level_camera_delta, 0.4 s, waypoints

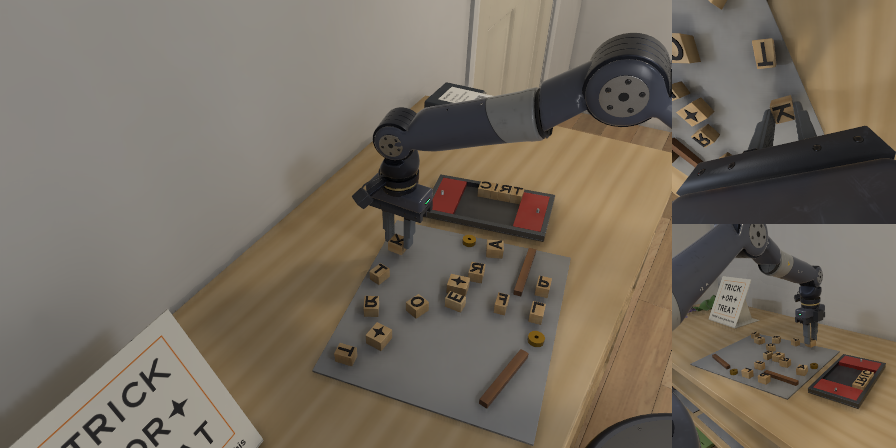R 66 706 814, 0 100 0, -82 0 57, 29. Camera 1553, -5 63 77, 100 7 0

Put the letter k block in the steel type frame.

R537473541500456500491
